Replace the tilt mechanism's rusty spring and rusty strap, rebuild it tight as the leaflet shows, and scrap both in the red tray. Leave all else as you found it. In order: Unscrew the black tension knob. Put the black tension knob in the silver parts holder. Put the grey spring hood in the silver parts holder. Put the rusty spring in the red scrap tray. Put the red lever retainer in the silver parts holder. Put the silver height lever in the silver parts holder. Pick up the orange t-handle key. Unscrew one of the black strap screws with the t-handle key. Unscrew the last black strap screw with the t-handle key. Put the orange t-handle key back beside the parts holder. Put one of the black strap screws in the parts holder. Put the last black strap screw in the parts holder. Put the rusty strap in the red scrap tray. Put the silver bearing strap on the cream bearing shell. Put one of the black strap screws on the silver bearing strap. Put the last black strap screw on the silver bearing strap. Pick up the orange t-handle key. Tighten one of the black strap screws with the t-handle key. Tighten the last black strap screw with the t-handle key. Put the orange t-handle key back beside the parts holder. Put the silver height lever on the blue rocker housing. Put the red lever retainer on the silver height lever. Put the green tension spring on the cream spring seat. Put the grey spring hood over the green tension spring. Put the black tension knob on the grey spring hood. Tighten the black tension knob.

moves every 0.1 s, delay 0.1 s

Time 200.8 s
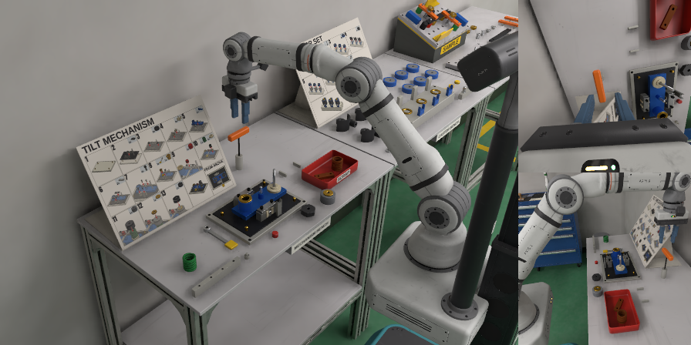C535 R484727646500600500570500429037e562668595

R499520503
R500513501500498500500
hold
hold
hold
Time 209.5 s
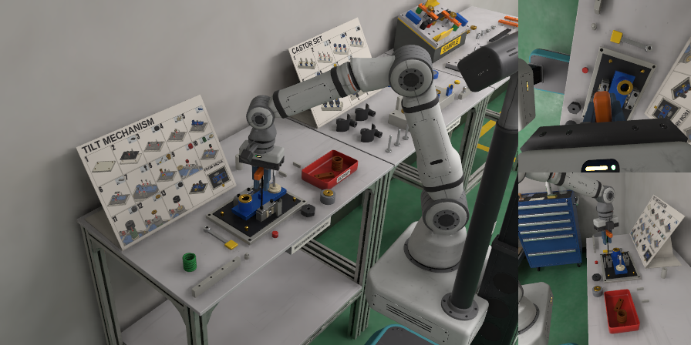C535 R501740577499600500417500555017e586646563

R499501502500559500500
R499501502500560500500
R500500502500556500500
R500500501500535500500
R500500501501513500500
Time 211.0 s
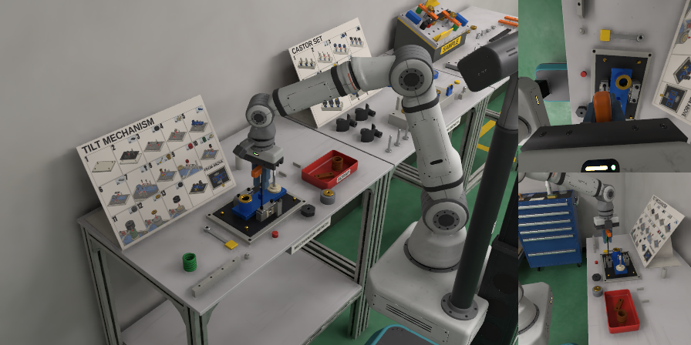C535 R501739577500600500407500536017e587645563

R502499500500440500500
R502500500500440500500
R502500501500440500500
R502500501501440500500
R502500501501440500500
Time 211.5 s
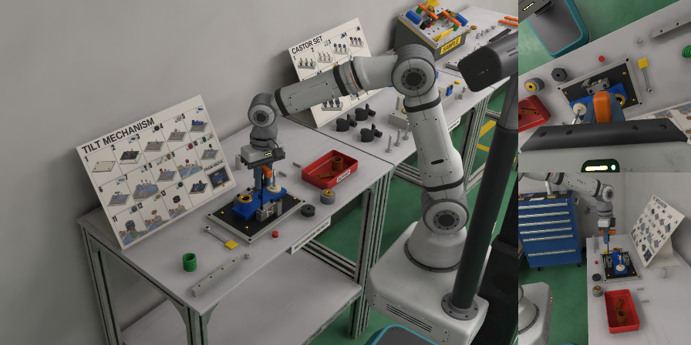C535 R502739577499600500427500432017e588645563

R501499501500440500500
R500499502500440499500
R500500502501439500500
R500500502501439500500
R500499502501440500500
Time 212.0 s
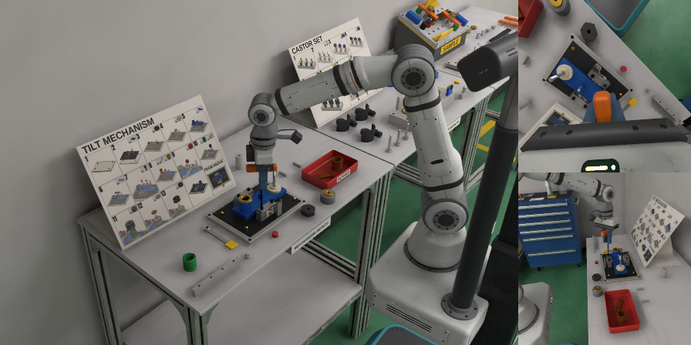C535 R502739578499600500529500404017e588645563

R499500502500440500500
R499500501500440500500
R499499501500440500500
R498500501501440500500
R498500500501440500500
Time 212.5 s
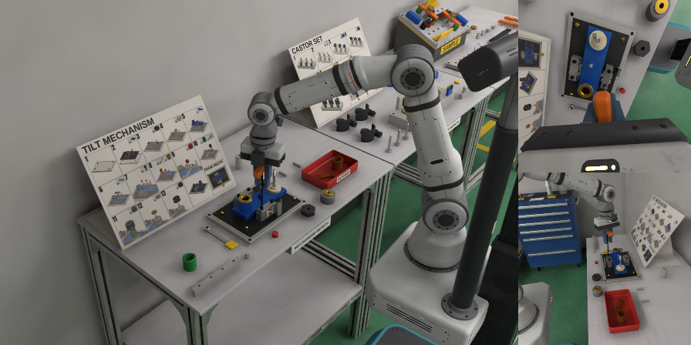C535 R502739579500600500599500484017e587645563

R498500499500441500500
R499499499500449500500
R499500500500461500500
R500503500500478500500
R500506500500492500500
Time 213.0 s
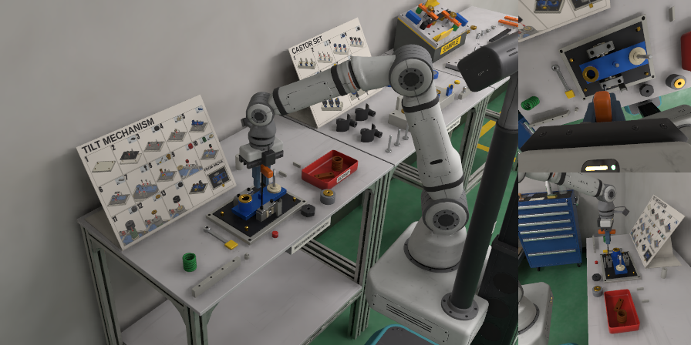C535 R501739578500600500580500560017e586646563

hold
hold
hold
R501501500500525500500
R502501501500549500500
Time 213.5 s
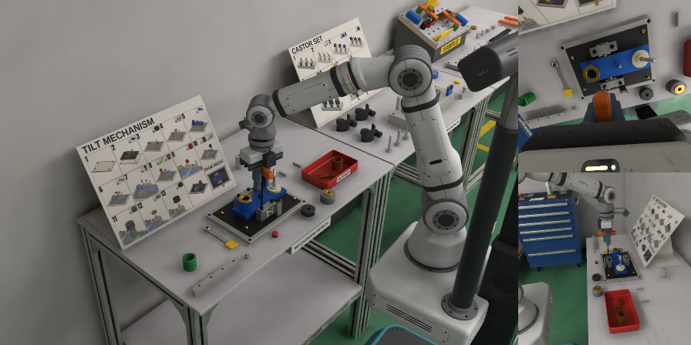C535 R501740578499600500587501549017e586646563

R502501501500559500500
R502501500500560500500
R502501500500560499500
R502501500500560500500
R502501499499560500500
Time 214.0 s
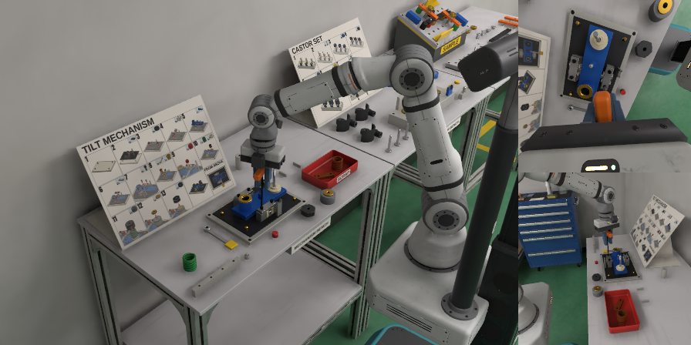C535 R502740578499600500583501444017e587645563

R501501499500560500500
R501501499500561499500
R500501498500561499500
R500501498500560500500
R500501498500560500500
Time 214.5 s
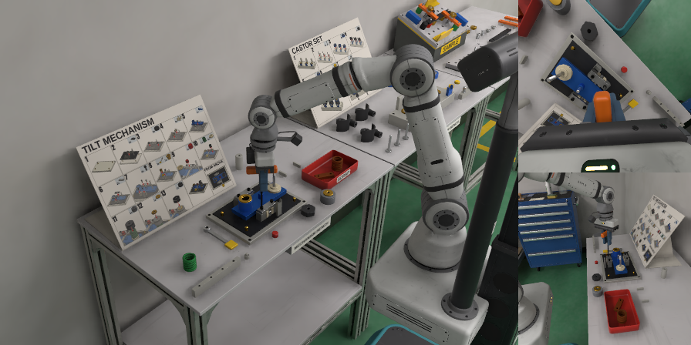C535 R502740577500600500486500401017e587645563

R500501499499560500500
R499501499499560500500
R499501499500560500500
R498501499500560500500
R498501500500560500500
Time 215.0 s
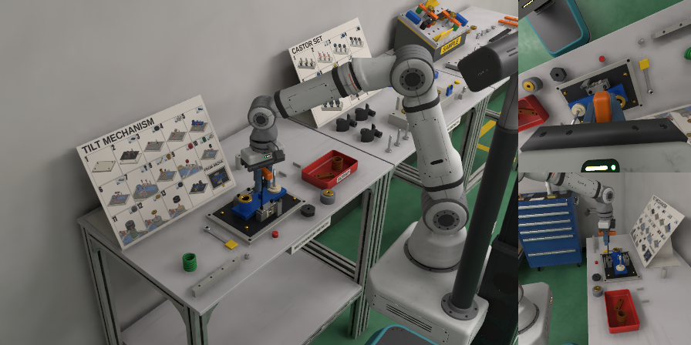C535 R502740577500600500405500469017e587645563

R498501500500560500500
R498501500500560500500
R499501501500560500500
R499501502500561500500
R499501502500561500500
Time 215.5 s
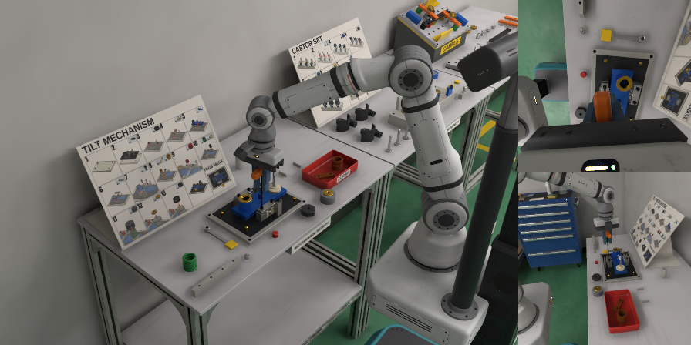C535 R501740577500600500430500572017e586646563

R499501502500560500500
R500501502500556500500
R500501501500535500500
R500501501501513500500
hold
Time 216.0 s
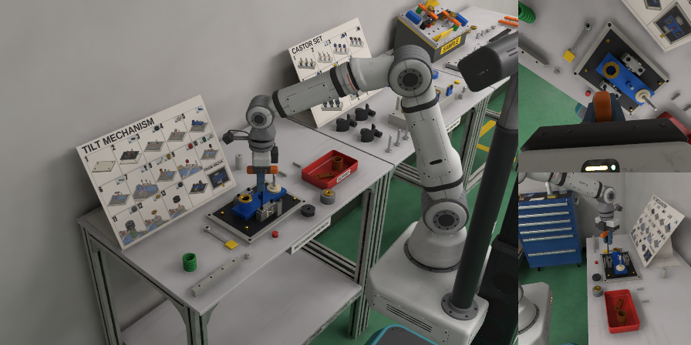C535 R501740577499600500499500600017e586646563

hold
R500497500500490500500
R500494500500478500500
R501495499501462500500
R501498498501448500500
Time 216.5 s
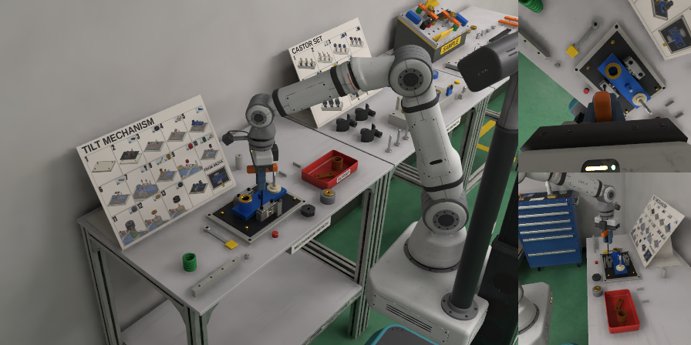C535 R501739577499600500469500595017e586646563

R501499498500441499500
R501499499500440499500
R502500499500440500500
R502500499500440500500
R502499500500440500500
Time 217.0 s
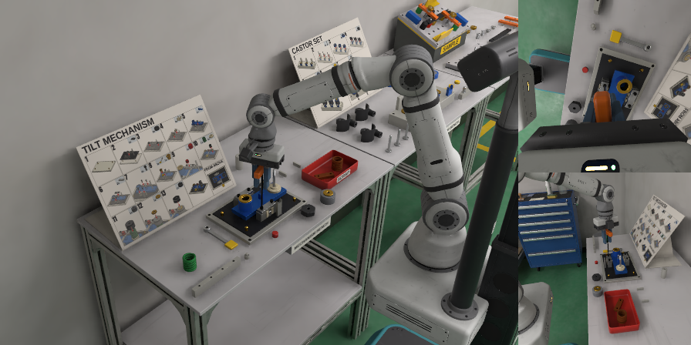C535 R501739577500600500401500515017e587645563

R502499500500440500500
R502500501500440500500
R502500501501439500500
R501500501501439500500
R501499501500440500500
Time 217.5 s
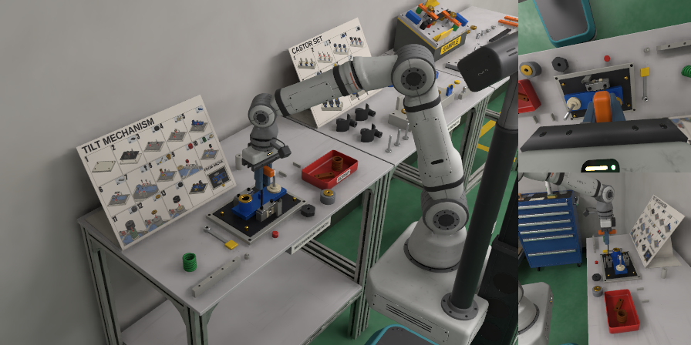C535 R502739577499600500444500417017e588645563

R501500502500440500500
R500500502501440500500
R500500502501440500500
R499499502501440500500
R499499502500440500500
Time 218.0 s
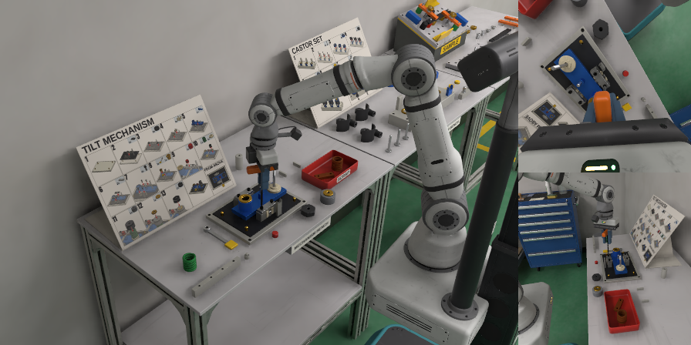C535 R502739578499600500549500413017e588645563

R499500501500439500500
R499500501501439500500
R498500501501440500500
R498499500501440500500
R498500500500441500500
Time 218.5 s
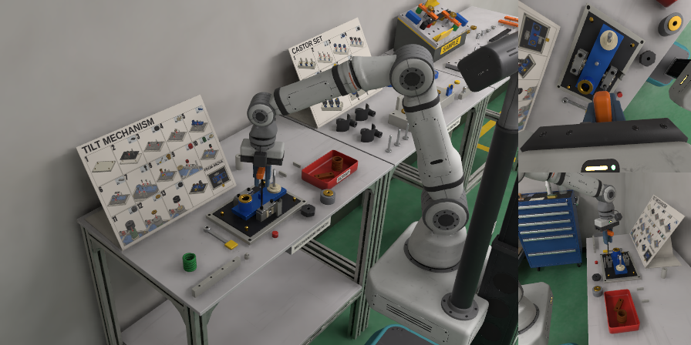C535 R501739579500600500600500506017e587645563

R499500499500449500500
R499500499500461500500
R500503499500478500500
R500505500
R500504500500499500500
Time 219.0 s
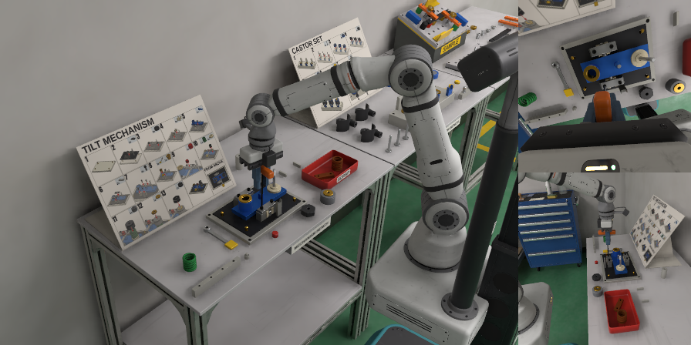C535 R501740578499600500580500561017e586646563

R500502500
hold
hold
R501501501500525500500
R502501501500549500500
R502501501500559500500
